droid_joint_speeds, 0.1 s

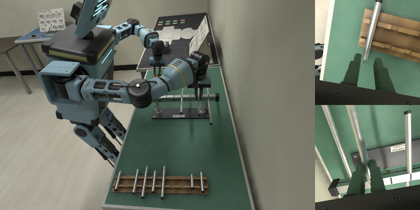R joints 99 11 -71 56 74 -101 -48, 607 -100 173, -1 0 -100, -100 -1 1, 10. L joints 101 76 -103 125 86 -81 -35, 319 355 66, -15 -2 -99, 98 10 -16, 24. Torso joints 479. Base. Camera 581 -953 808, -17 77 -61, 98 12 -12

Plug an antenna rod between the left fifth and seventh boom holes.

[0.01, -0.05, -0.01, -0.08, -0.02, 0.01, -0.03, 1.00, 0.00, 0.02, 0.00, -0.01, 0.00, 0.01, -0.02, 0.78, 0.000, 0.000, 0.000, 0.00]
